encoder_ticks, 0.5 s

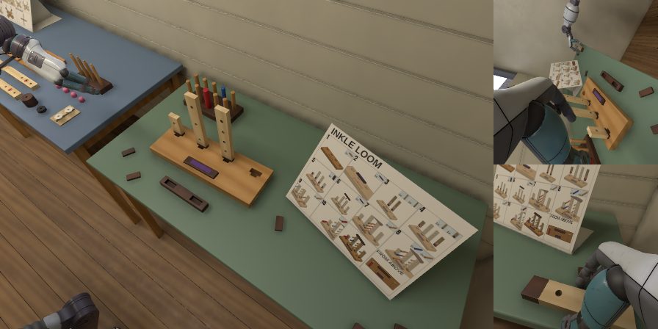R joints 109 69 -76 55 126 -63 -29, 805 -657 802, -7 42 -90, 98 19 1, 38, tips 22 18 153, 22 98 155, 9 54 93. L joints 153 94 -92 118 120 -62 -67, 612 429 1080, 58 0 -81, -14 98 -10, 37, tips 21 -19 153, 21 -97 155, 9 -54 93. Torso joints 279. Base. Camera 545 -456 1637, 36 46 -81, 76 -65 -3
3288,2834,1184,2674,3487,1337,1716,38,22,18,153,22,98,155,9,54,93,3791,3114,996,3385,3408,1342,1282,37,21,-19,153,21,-97,155,9,-54,93,279,0,0,2048

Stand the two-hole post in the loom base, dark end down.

3288,2834,1184,2674,3487,1337,1716,25,22,26,153,23,88,155,9,54,92,3791,3114,996,3385,3408,1342,1283,37,21,-19,153,21,-97,155,9,-54,93,279,0,0,2048
